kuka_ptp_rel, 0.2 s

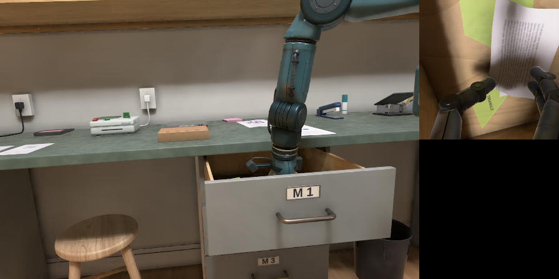R joints -14 -48 75 95 -71 12 133, 387 310 53, 21 0 -98, 98 0 21, 39, tips 0 1 118, 10 54 123, -10 54 123. Torso joints 655. Camera -228 532 336, 98 -8 -18, -9 -99 -5

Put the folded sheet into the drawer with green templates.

PTP_REL {A1 -4.99, A2 7.99, A3 -1.99, A4 2.53, A5 0.78, A6 -1.28, A7 -7.74}
GRIP(68.2)
SET_thumb({thumb_x 0.0, thumb_y -45.1, thumb_z 5.0})
SET_index({index_x 0.0, index_y -6.8, index_z 0.2})
SET_middle({middle_x 0.0, middle_y -6.8, middle_z 0.0})
